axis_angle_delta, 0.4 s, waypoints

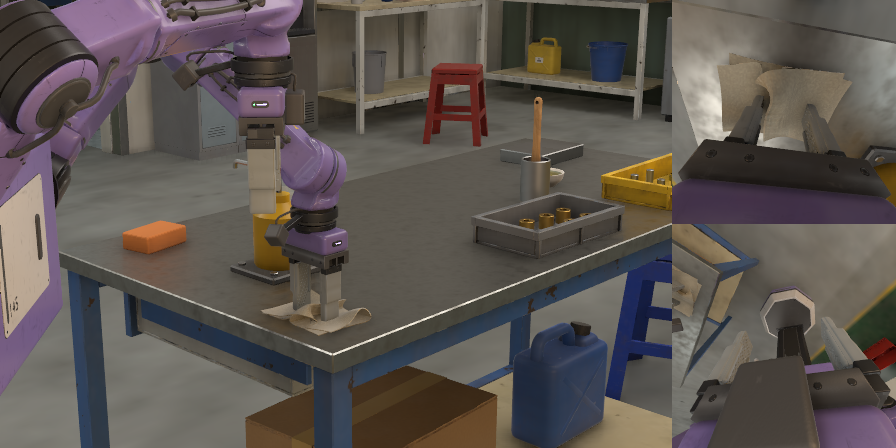R 419 -30 1092, 0 0 -100, 0 -100 0, 94. L 466 298 835, 0 1 -100, -68 73 1, 52. Camera 504 -1269 1398, 0 96 -27, 100 0 -1

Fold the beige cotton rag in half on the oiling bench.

right position: 0.1 0.0 0.0; rotation: -0.40 0.92 0.00 0.1
left position: -0.3 -0.1 -0.5; rotation: -0.25 0.97 0.01 0.5; gripper: 3.5
